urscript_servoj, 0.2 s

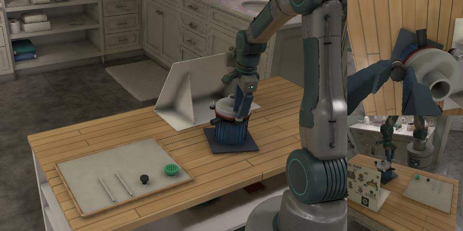R joints 10 15 117 0 40 91, 509 -88 167, 14 -2 -99, 97 -21 14, 25. Torso joints 185. Camera -511 624 805, 80 -37 -48, -41 -91 2
servoj([0.1832, 0.2610, 2.0341, 0.0044, 0.7037, 1.5969])
rq_move(185)
set_torso([0.185])

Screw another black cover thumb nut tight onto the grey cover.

servoj([0.1549, 0.2723, 2.0210, -0.1166, 0.7370, 2.2425])
rq_move(224)
